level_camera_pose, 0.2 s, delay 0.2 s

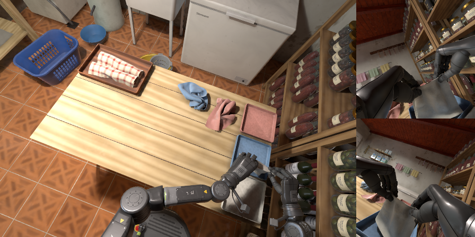R 473 726 72, -14 65 75, 15 -73 66, 0, tips 17 38 125, 19 52 126, 4 48 126, -13 48 122, -27 49 109. L 398 727 107, 66 65 38, -42 73 -54, 0, tips 17 -40 125, 20 -54 127, 4 -49 125, -13 -47 121, -27 -49 109. Base. Camera 858, 9 92 38, 100 -9 0
R618682268486565575515427566000t500500500i500500500m500500500r500500500l500500500 L600682277566565538458573446000t500500500i500500500m500500500r500500500l500500500 B500500500

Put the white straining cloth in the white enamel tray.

R617684263485565575515427567000t501525490i500482493m501493496r500501500 L597684272565566537458573446000t500475489i500519492m500506497l500499500
